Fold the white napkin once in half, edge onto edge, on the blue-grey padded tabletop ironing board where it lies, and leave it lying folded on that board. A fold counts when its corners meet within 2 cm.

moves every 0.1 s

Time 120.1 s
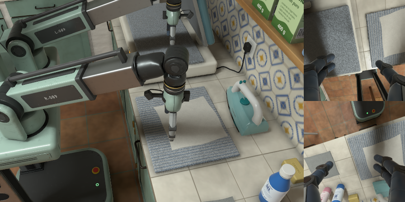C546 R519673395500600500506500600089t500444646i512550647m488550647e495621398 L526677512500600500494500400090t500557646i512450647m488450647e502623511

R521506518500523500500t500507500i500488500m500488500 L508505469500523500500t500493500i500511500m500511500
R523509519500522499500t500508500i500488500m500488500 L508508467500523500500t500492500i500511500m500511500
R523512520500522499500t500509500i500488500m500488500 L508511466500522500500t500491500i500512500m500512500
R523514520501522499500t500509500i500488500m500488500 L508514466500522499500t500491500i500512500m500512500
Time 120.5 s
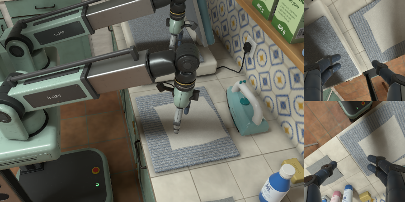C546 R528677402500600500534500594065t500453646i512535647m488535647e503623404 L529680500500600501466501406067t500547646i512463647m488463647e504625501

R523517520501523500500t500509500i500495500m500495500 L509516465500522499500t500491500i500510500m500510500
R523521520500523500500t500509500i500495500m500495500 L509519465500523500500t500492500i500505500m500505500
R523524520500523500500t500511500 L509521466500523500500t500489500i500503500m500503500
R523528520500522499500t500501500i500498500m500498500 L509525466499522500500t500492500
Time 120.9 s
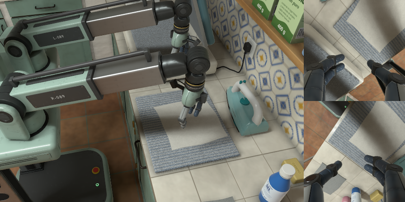C546 R536685409500600500560500580048t500465646i512530647m488530647e511629409 L532687488500600501440501420048t500536646i512470647m488470647e507631490

R523531520500522499500t500509498i500491498m500491498 L508528466499522500500t500492498i500508498m500508498
R522534520500522499500t500505500i500499500m500499500 L508531466500522500500t500495499i500501499m500501499
R522537519500523500500 L508534466500523499500t500491498i500506499m500506499
R521537518501523499500t500505500i500498500m500498500 L508534469500523499500t500499501i500497501m500497501
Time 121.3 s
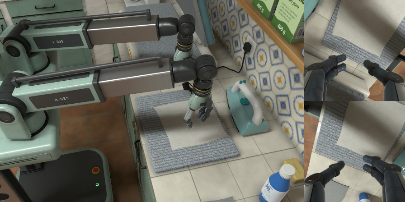C546 R544698416500600500580500560041t500470645i512527646m488527646e519639415 L535699475501600501420501440035t500527645i512475646m488475646e510640479

R519535516501522499500t500501500i500502500m500502500 L507532472500523500500
R515530513500521499500 L505528477500521500500t500503501
R512525511500520500500 L504523482499520500500t500501500
R508519508500517500500 L502517487499516500500
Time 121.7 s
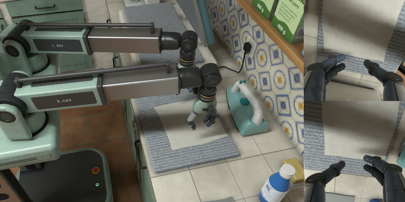C546 R550709421500600500593500538041t500471645i512528646m488528646e524649420 L537709467500600500407500463041t500530646i512472647m488472647e512649472

R506512506500512499500 L502511491500512499500
R503507503500507499500 L501506495500507499500
hold
hold
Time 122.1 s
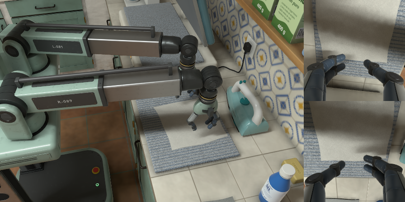C546 R551712422501600500596499529041t500471645i512528646m488528646e526653421 L538712465501600500404501471041t500529646i512472647m488472647e513652470

hold
hold
hold
R499498501
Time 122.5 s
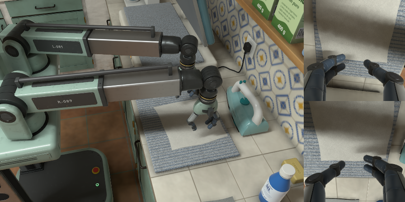C546 R551712422501600500596499529041t500471645i512528646m488528646e526653421 L538712465501600500404501471041t500529646i512472647m488472647e513652470

R499497501 L499498501
hold
hold
hold
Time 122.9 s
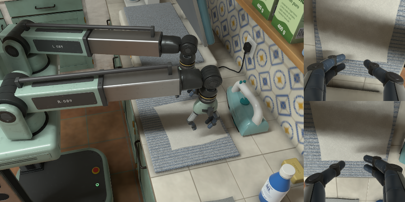C546 R551711422501600500596499529041t500471645i512528646m488528646e525652421 L538712465501600500404501471041t500529646i512472647m488472647e513652470

R500512500 L500512500
R499525500 L499524501
R499532501 L499532501
R499531501 L499531501
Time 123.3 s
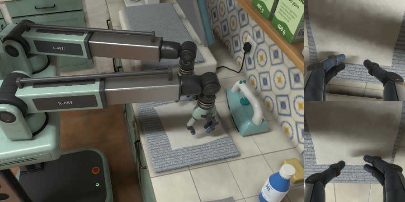C546 R551719422501600500596499529041t500471645i512529646m488529646e525658421 L538718465501600500404501471041t500529646i512472647m488472647e512658470

R499526502 L500527501
R499523501 L499523501
R500517501 L499518501
R499513500 L499513501
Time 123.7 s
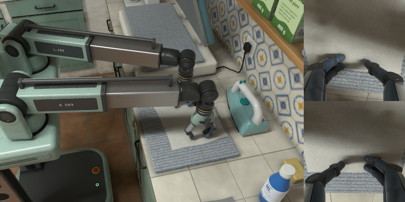C546 R551728422501600500596499529041t500471645i512529646m488529646e525666421 L538728466501600500404501471041t500529646i512472647m488472647e512666470

R500507500 L500507500
hold
hold
hold
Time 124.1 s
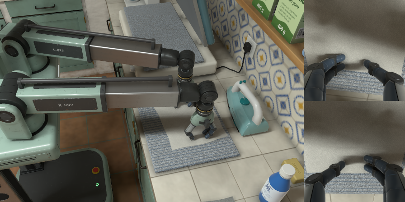C546 R551728422501600500596499529041t500471645i512529646m488529646e525667421 L538728466502600500404502471041t500529645i512472647m488472647e512667470

R500504500t500504500i500496500m500496500 L500504500t500495499i500505499m500504499
R500503500t500510498i500492499m500492499 Lt500489497i500509498m500508498
Rt500514497i500489498m500489498 L500503500t500485496i500511497m500511497
Rt500513497i500490498m500490498 Lt500487497i500509498m500510498
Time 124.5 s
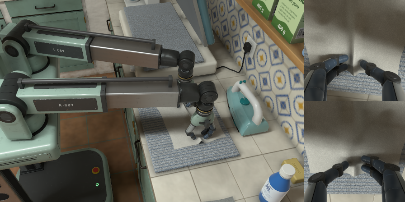C546 R551729422501600500596499529023t500481643i512521645m488521645e525667421 L538729466502600500404502471021t500518642i512480644m488480644e512667470

Rt500510497i500491498m500491498 Lt500491498i500508499m500508499
Rt500506499i500493499m500494499 Lt500494499i500506500m500506500
R499501500t500505499i500493499m500495499 Lt500495500i500506500m500506500
Rt500503500i500495500m500496500 Lt500496500i500505500m500505500
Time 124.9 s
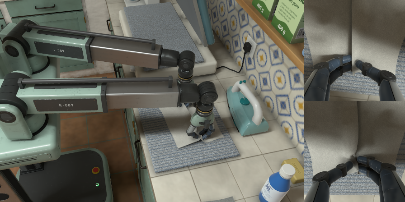C546 R551729422501600500596499529007t500490641i512513643m488513643e525667421 L538729466501600500404502471006t500510641i512488644m488488643e512667470

Rt500504500i500495500m500496500 Lt500496499i500505499m500505499
Rt500504499i500496500m500496500 Lt500495499i500505499m500505499
Rt500505499i500495500m500496500 L500501501i500505499
Rm500496500 Lt500496499m500504500
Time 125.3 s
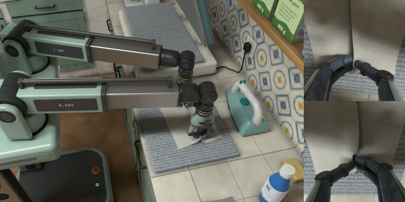C546 R551729422501600500596499529000t500493641i512509643m488509643e525667421 L538729466501600500404501471000t500508641i512491643m488491643e512667470

Rt500504500i500496500m500496500
Rt500504499i500496499m500496499 Lt500495498i500504499m500505499
Rt500505499i500495499m500495499 Li500505499
Rt500505498
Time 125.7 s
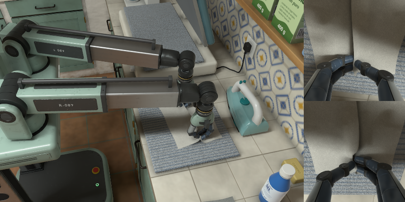C546 R551729422501600500596499529000t500494642i512508644m488509644e525667421 L538729466501600500404501471000t500508642i512492644m488491644e512667470

R500502500i500495499 Lt500494498
Rt500506497i500494498m500494498
Lm500505499
R499502500 Li500505499
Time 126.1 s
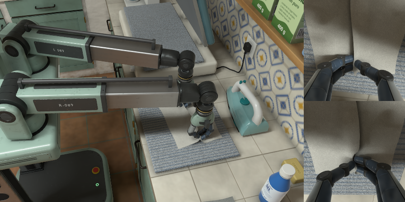C546 R551729422501600500596499529000t500494642i512508644m488508644e525667421 L538729466501600500404501471000t500508642i512492644m488491644e512667470

R499499500t500506498 L500499500
R499494500 L499494500t500493497i500506498m500506498
R500487500 L499488500
R500480500t500507497m500494498 L500480500
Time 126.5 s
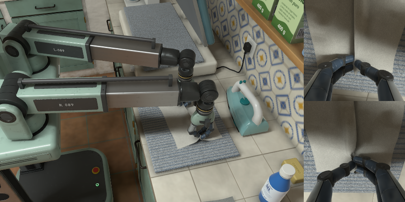C546 R551726422501600500596499529000t500495642i512505644m488508644e525666421 L538727466501600500404501471000t500508642i512492645m488492644e512666470

R500476500i500496499 L500476501
R499476500i500496499m500493498 L500475501
R499480500 L500481501
Rt500507497 L499488500
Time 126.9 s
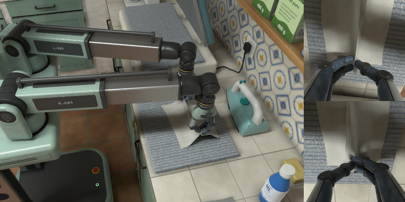C546 R551719422501600500596499529000t500495642i512504644m488508645e525659421 L538719466501600500404501471000t500508642i512492645m488491644e512659470

Ri500496499
Rm500493498
Rt500507497
Ri500497499m500492497
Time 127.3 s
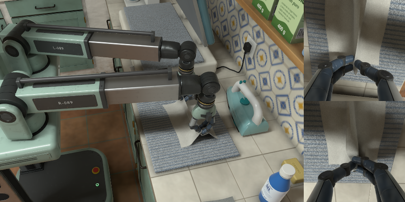C546 R551718422501600500596499529000t500495643i512503644m488508645e525658421 L538718466501600500404501471000t500508642i512492645m488491645e512658470

R500499501t500508497m500491497
Rt500508496i500496498
hold
Rt500509496
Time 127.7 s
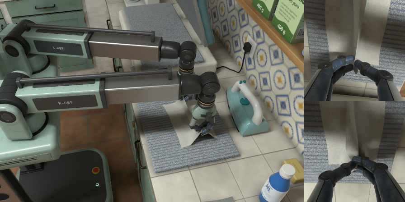C546 R551718422501600500596499529000t500496643i512503644m488508646e525658421 L538718466501600500404501471000t500508642i512492645m488492644e512658470

hold
hold
Ri500495498m500490496 Lm500506498
hold
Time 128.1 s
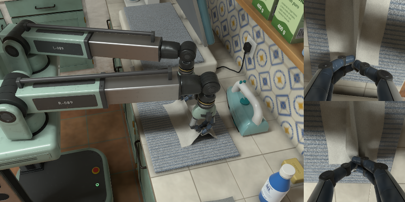C546 R551718422501600500596499529000t500496643i512502644m488508646e525658421 L538718466501600500404501471000t500506642i512493644m488493644e512658470

L500499501t500494498i500505498
Lm500505498
hold
Lt500494498i500506498m500506498
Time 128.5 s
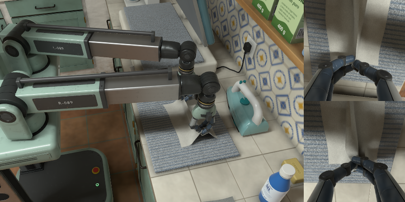C546 R551718422501600500596499529000t500496643i512502644m488508646e525658421 L538718466501600500404501471000t500506642i512493644m488493644e512658470

hold
Lt500493497
Li500507498
Lm500507498
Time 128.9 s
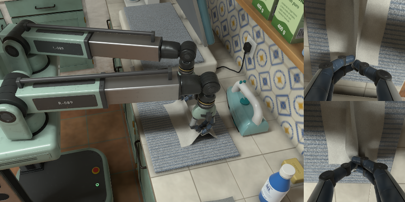C546 R551718422501600500596499529000t500496643i512502644m488508646e525658421 L538718466501600500404501471000t500506643i512493645m488493645e512658471

Li500507497
Lt500492497i500507497
Li500508497m500507497
hold
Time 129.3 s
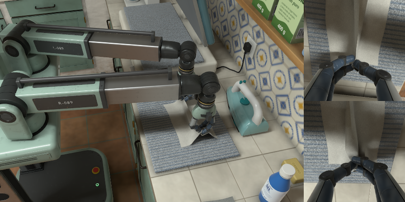C546 R551718422501600500596499529000t500496643i512502644m488508646e525658421 L538718466501600500404501471000t500506643i512493646m488494645e512658470

Lt500491496m500508497
hold
hold
Li500509496
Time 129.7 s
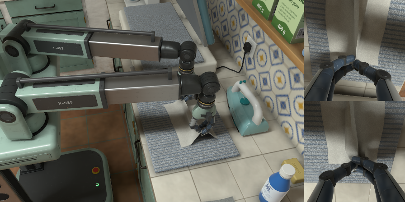C546 R551718422501600500596499529000t500496643i512502644m488508646e525658421 L538718466501600500404501471000t500506643i512493646m488494646e512658470

hold
hold
hold
hold
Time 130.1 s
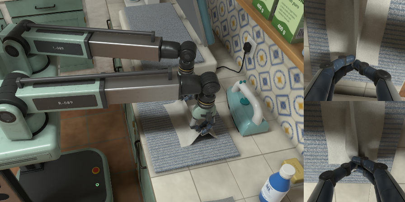C546 R551718422501600500596499529000t500496643i512502644m488508646e525658421 L538718466501600500404501471000t500506643i512493646m488494646e512658470

hold
hold
hold
hold
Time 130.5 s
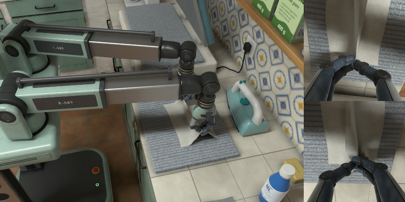C546 R551718422501600500596499529000t500496643i512502644m488508646e525658421 L538718466501600500404501471000t500506643i512493646m488494646e512658470

hold
hold
hold
hold
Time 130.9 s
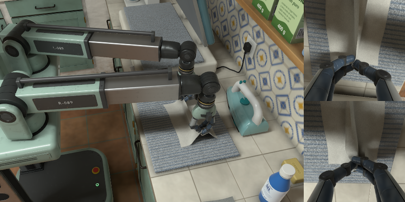C546 R551718422501600500596499529000t500496643i512502644m488508646e525658421 L538718466501600500404501471000t500506643i512493646m488494646e512658470

hold
hold
hold
hold
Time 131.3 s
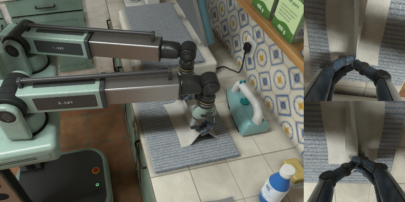C546 R551718422501600500596499529000t500496643i512502644m488508646e525658421 L538718466501600500404501471000t500506643i512493646m488494646e512658470

hold
hold
hold
hold
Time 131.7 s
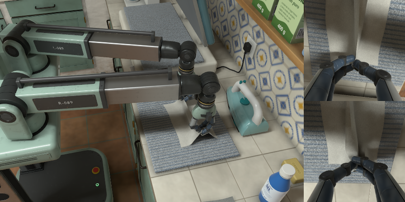C546 R551718422501600500596499529000t500496643i512502644m488508646e525658421 L538718466501600500404501471000t500506643i512493646m488494646e512658470

hold
hold
hold
hold
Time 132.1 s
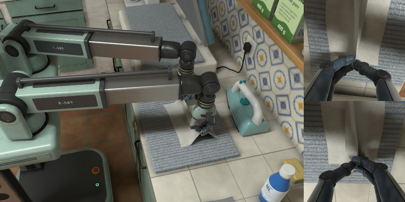C546 R551718422501600500596499529000t500496643i512502644m488508646e525658421 L538718466501600500404501471000t500506643i512493646m488494646e512658470

R502488501502500494500 L502489501502500495500
R504478501504500488500 L504478501504500488500
R507468502505500483500 L507468502505500483500
R511465504506500481500 L511464504506500480500
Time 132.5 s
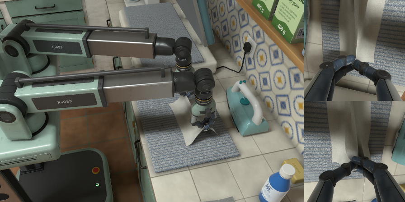C546 R553711423515599505594484529000t500496643i512502644m488508646e520654419 L540711466516599505406516471000t500506643i512493646m488494646e507653469

R515466505506500480500 L515467505506500480500
R516472505506500480500 L516472505506500480500
R513481505506500482500 L513481504505500482500
R508490503505500484500 L508489503505500484500
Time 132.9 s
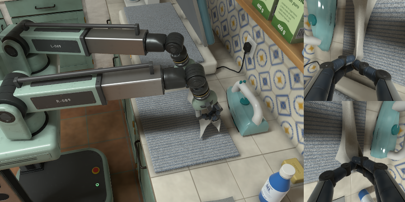C546 R559702425538592512588460527000t500496643i512502644m488508646e512648417 L546702468538592512412540473000t500506643i512493646m488494646e499648467

R499498500504500487500 L498498500504500487500
R489505497503500490500 L489505497503500490500
R478512494502500492500 L478512494502500492500
R471518492501500494500 L472518492502500494500
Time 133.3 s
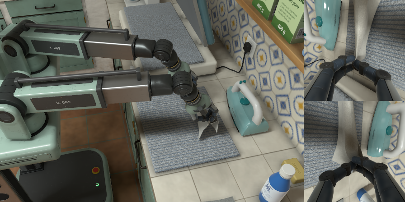C546 R555704423549586515582449525000t500496643i512502644m488508646e502653415 L542704467549586515418551475000t500506643i512493646m488494646e490652465

R467523490 L467524490
R465526490 L465526490
R465529490 L465530490
R467531490 L467531490
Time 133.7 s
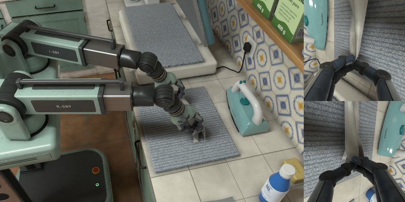C546 R543714420551585515581447525000t500496643i512502644m488508646e488661412 L529714463551585516419553475000t500506643i512493646m488494646e476661462

R470531491 L470531492
R474529493 L474529493
R480523494 L480523494
R485517496 L485517495
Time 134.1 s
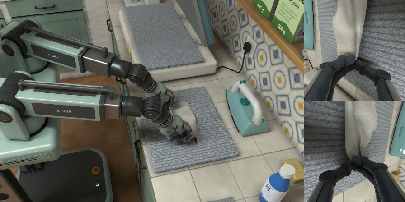C546 R534724417551585515581447525000t500496643i512502644m488508646e478670409 L521724460551585516419553475000t500506643i512493646m488494646e467670460

R491509498 L491509498
L496504500
R499500500
hold
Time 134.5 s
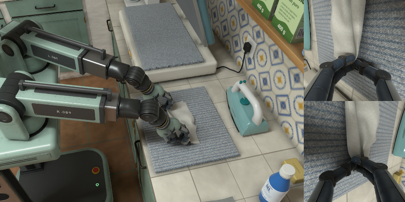C546 R532726417551585515581447525000t500496643i512502644m488508646e476671409 L519726460551585516419553475000t500506643i512493646m488494646e465672460

hold
hold
hold
hold
